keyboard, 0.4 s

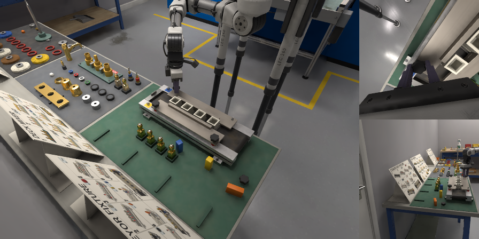R -18 617 785, 0 100 0, 13 0 -99, 32. Base. Camera 715, 0 73 69, 100 0 0

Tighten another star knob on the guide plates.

> d1 w1 e45 x32
